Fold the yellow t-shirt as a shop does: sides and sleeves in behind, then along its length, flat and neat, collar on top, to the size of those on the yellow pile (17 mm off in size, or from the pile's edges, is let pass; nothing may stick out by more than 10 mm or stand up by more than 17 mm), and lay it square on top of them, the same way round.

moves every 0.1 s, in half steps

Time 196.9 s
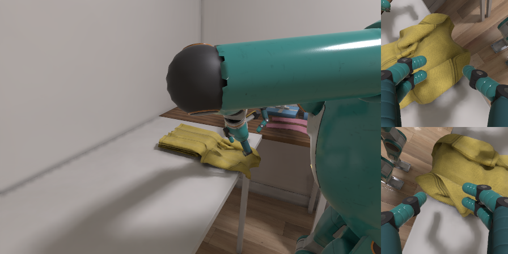C522 R563593473468579447405469511051t500465646i512533647m488533647e652530522 L543593429526579556544542420052t500535645i512466647m488466646e506521330

R484486513478518489500t500497500i500503500m500503500 L477486503504486478500i500496500m500496500
R486488512478518489500t500494500i500506500m500506500 L478488505504486478500t500506500i500494500m500494500
R489492508480516488500 L480492506503486480500t500504500
R491494505 L488496502
R496498502496502497500 L496498500501498497500
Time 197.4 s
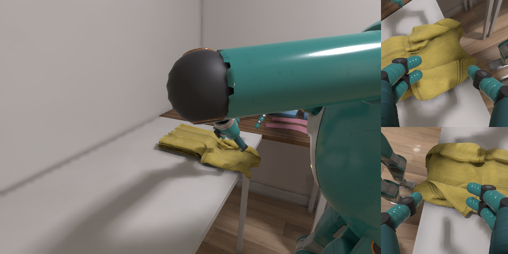C522 R560590475468572439406482528063t500459646i512539647m488539647e651531522 L538590430532572561560535428064t500541645i512460647m488460646e506522325

R500500500
hold
R500500500500502500500 L500500500499498498500i500501500m500501500
R499500503498506496500 L499500503494494497500
R496502505495512491500t500501500i500499500m500499500 L497498508487488498500t500499500
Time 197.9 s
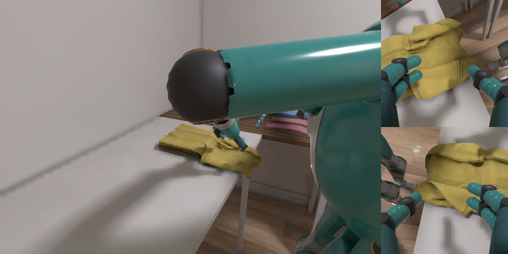C522 R560590475467572439406483530064t500459646i512540647m488540647e651531522 L537590431532573561562533428064t500541645i512460647m488460646e506522326

R494502505494514488500 L495498512485486497500
R493500504494516488500 L494500510484484495500e495478530
R494500505494516488500t500504499i500497499m500497499 L494500510484482495500t500496500i500503500m500503500
R497502506494518485500t500501500i500499500m500499500 L495498512482480496500t500498500i500502500m500502500
R497502506493518483500t500504500i500497500m500497500 L495500512482478496500t500497500i500503500m500503500
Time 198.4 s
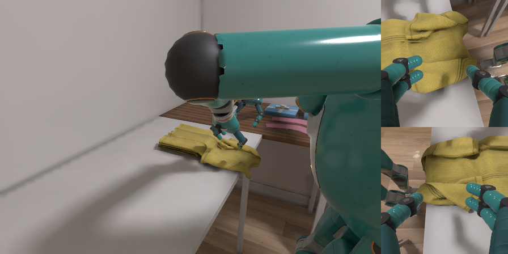C522 R558590477467572439410495543060t500461645i512538647m488538647e650531522 L536590433527579555572521434061t500539645i512461647m488461647e505517334

R494502505492518484500t500501500i500499500m500499500 L493500513482478496500t500499500i500501500m500501500
R491502505493520486500t500504500i500497500m500497500 L491500514482478496500
R494502505492520484500t500501500i500499500m500499500 L493500513482476496500
R495502507492520484500 L493498513481474499500i500501500m500501500
R493502508492522484500t500501500i500499500m500499500 L491500514481474499500m500501500
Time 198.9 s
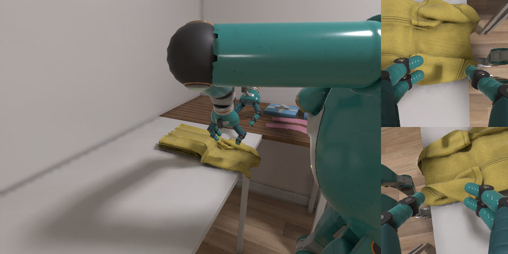C522 R557591478467572440421514560055t500464645i512536647m488536647e648531522 L534590437518588544587507451058t500538645i512463647m488463647e505513343

R492502506492522484500t500499500 L491500514482474500500t500496500i500503500m500503500
R491504505491522482500t500501500 L493502513482472500500t500498500
R492504506491522482500t500504500i500497500m500497500 L494502514482470500500t500496500i500503500m500503500
R494504505491522482500t500501500i500499500m500499500 L492502515482470500500t500499500
R494504505492522484500t500504500i500497500m500497500 L492500515483470502500t500496500i500503500m500502500
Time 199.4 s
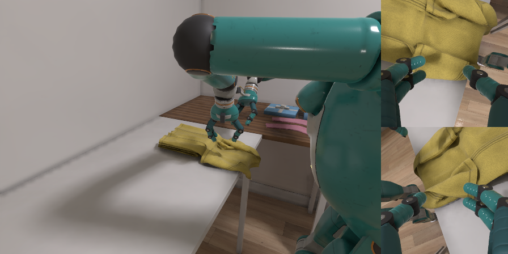C522 R555592480466573440437529572052t500466646i512534647m488534647e646531522 L532591440509594533596501472052t500535645i512465647m488465647e507510354

R492504506492520484500t500501500i500499500m500499500 L494502514483470502500t500499500i500501500m500501500
R492504506491522482500t500501500 L494502514486470503500t500496500i500503500m500503500
R494506505491522482500i500499500m500499500 L494502514486470503500t500499500i500501500m500501500
R494506505492522484500 L494502514485468506500t500500501m500502500e516486548
R494506505492522484500t500501500 L494504514486468507500t500499500i500501500e519488549
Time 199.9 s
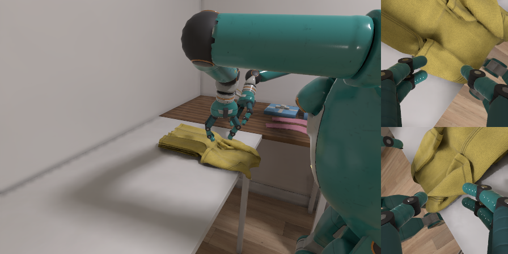C522 R553593482466573441460546580048t500467646i512533647m488533647e645531522 L529591444498598519600502504047t500532646i512468647m488468647e510508366

R495506507492522484500i500498500m500498500 L494506514488470506500t500500499e520492546
R495506507492520484500i500499500m500499500 L496506513488470506500t500499500e519496544
R494508505492520484500t500504499i500497499m500497499 L496508513489470508500i500502500m500502500
R494510505492520484500t500501500i500499500m500499500 L496508513489470508500i500501500m500501500
R494510505492520484500t500504499i500497499m500497499e491494500 L494508514489470508500t500496499i500503499m500503499
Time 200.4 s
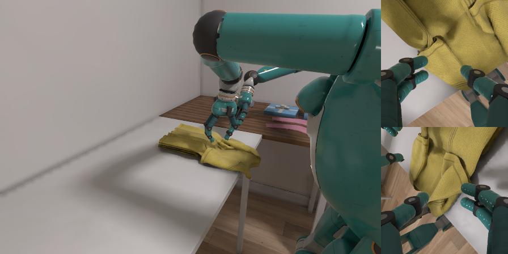C522 R551595483465573442482556581044t500469645i512531646m488531646e643531522 L528593447488599507595509529045t500531646i512469647m488469647e516507378

R495510503493520486500t500500501i500500501m500500501 L496510513489472510500t500498500i500502500m500502500
R495508503493520486500i500499500m500499500 L496512513492474511500t500496499i500503499m500503499
R496510505493518486500 L497512511492474511500t500499500i500502500m500502500
R493510504493516486500i500499500m500499500 L497510511491474509500t500497500i500502500m500502500
R493510504494516488500i500499500m500499500 L497510511492474511500t500501500i500499500m500499500
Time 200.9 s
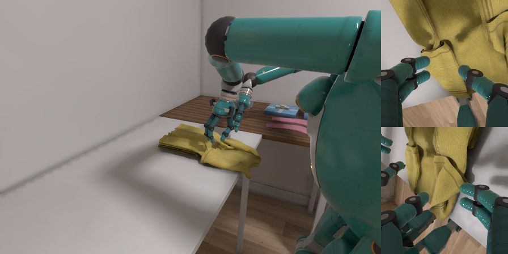C522 R550598484465574442506563577043t500470646i512530646m488530646e641530522 L526596450479597492582522553039t500528645i512472646m488472646e523509388

R495510503494516488500i500499500 L497512511494476510500t500497500i500502500m500502500
R497510504494516489500t500502499 L497512511494478510500t500501500i500499500m500499500
R497510504494516489500t500501499i500499500m500499500 L498510510494480510500t500496500i500502500m500502500
R496510505494514489500 L497510508495480512500t500501500
R496510505495514491500 L497508508495482512500t500497500i500502500
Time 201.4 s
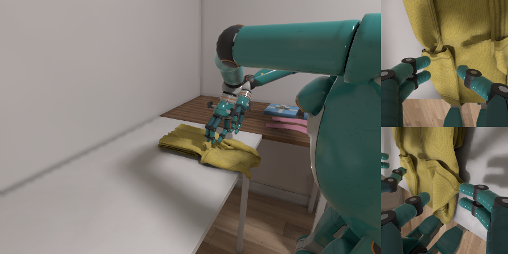C522 R548601485465574443524566571041t500471645i512529647m488529647e639531522 L526599452472594482567533567035t500526645i512473646m488473646e530513396

R496508502495512491500 L497508508496484509500t500502500
R498504501 L500504504498490505500
R498502501499502498500 L500502500
hold
hold
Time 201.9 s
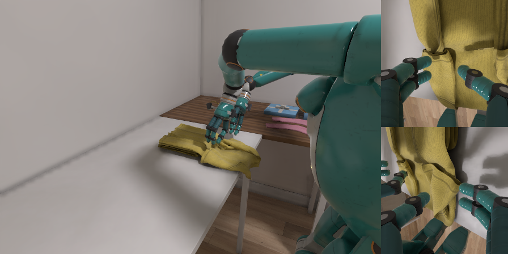C522 R548602486464574443531566568041t500471645i512529647m488528647e638532522 L525600453470593477560537571036t500527645i512474646m488474646e533515399

R501508502
R501516502
R501518502
R501518502
R501518502
